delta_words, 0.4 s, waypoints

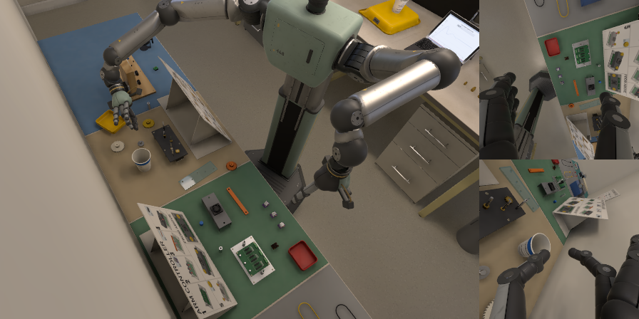R -345 1098 834, 45 43 -78, -14 -83 -54, 28, tips 0 -24 145, 23 102 129, 0 22 146, -23 103 129. L 299 833 417, 0 100 0, -97 0 -23, 126, tips 0 76 145, 23 -74 147, 0 -74 147, -23 -74 147. Base. Camera 2160, 7 84 53, 100 -8 0

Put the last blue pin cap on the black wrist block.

R right 79 down 29 near 80 tipaway 28 ccw 8 tipleft 6 close 1t500500500i500500500m500500500r500500500 L right 1 tipaway 0 B500500501
